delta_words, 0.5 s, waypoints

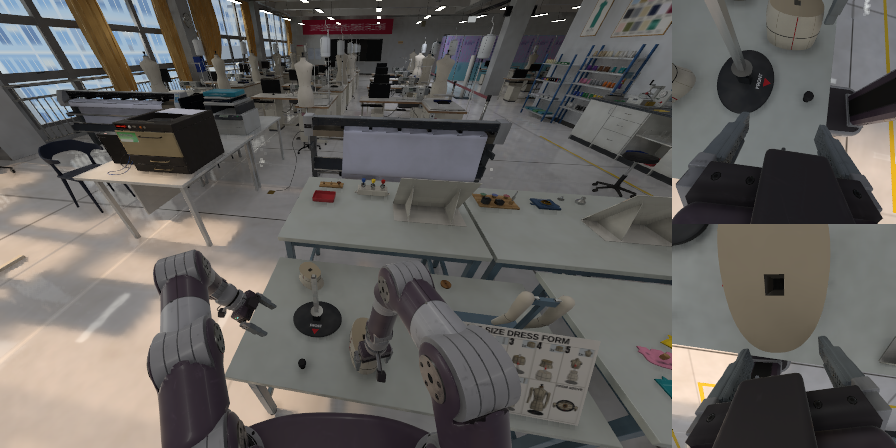R 124 857 321, 0 100 0, 98 0 22, 94. L -251 779 432, 64 77 -6, -9 0 -100, 94. Base. Camera 965, 0 62 79, 100 0 0

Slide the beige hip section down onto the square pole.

R left 7 up 1 away 1 cw 7 L right 0 B500500500
